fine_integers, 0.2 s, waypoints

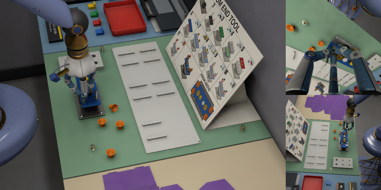R 375 -22 120, 0 0 -100, 3 100 0, 9, tips 0 -11 146, 11 7 146, -11 7 147. Base. Camera 231 -1067 1092, 22 69 -69, 95 -30 0
37477,-2198,11965,447,31409,7,911,0,-1117,14622,1142,661,14619,-1124,712,14661,0,0,0

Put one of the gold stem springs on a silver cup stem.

37572,-2149,10644,458,31394,6,0,0,-917,14522,842,461,14419,-752,536,14507,5,10,0
